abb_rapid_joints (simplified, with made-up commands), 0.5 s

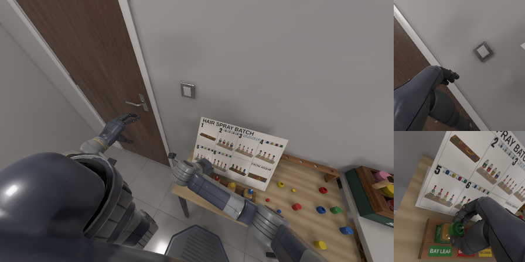R joints -28 37 -56 79 -7 -106 94, 376 124 105, 0 0 -100, 94 -33 0, 21, tips 15 28 124, 25 64 125, 6 64 125, -10 43 56, -22 42 51. L joints 93 6 -17 114 78 -81 -58, 365 453 292, 71 1 -71, -71 -1 -71, 96, tips 15 12 123, 21 -106 124, 4 -106 125, -13 -107 122, -28 -104 102. Torso joints 732. Base. Camera 105 32 731, 62 26 -74, 39 -92 0
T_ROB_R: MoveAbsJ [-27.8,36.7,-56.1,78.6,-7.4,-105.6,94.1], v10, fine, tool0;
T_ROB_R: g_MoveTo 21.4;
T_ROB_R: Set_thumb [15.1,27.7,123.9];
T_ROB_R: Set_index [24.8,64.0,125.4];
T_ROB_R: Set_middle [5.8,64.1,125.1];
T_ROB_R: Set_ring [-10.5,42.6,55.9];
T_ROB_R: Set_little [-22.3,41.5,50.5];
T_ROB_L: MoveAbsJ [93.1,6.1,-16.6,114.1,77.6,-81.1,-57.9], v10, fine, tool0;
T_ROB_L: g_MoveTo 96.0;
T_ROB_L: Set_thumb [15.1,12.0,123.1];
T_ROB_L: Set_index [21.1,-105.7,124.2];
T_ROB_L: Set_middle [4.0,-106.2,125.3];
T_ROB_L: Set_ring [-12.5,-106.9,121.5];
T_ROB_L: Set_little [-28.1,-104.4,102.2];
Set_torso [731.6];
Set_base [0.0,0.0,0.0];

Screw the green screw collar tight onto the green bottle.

T_ROB_R: MoveAbsJ [-7.3,30.3,-68.1,92.1,-3.7,-84.4,59.3], v200, fine, tool0;
T_ROB_R: g_MoveTo 36.8;
T_ROB_R: Set_thumb [15.3,19.5,124.2];
T_ROB_R: Set_index [24.9,74.3,125.6];
T_ROB_R: Set_middle [5.7,73.8,125.2];
T_ROB_R: Set_ring [-10.5,41.6,57.9];
T_ROB_R: Set_little [-22.3,40.5,51.5];
Set_base [-0.1,-0.1,0.0];
